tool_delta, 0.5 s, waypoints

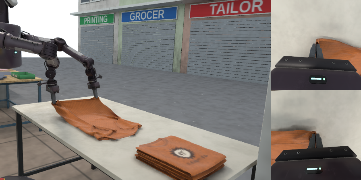R -567 415 1702, 5 99 10, -68 -4 73, 3. L -302 416 1947, 21 97 6, 67 -10 -73, 2. Base. Camera 524, 1 18 98, 100 -5 0

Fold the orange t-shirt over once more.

R503523551504500499497 L493470547499500500498 B500500500
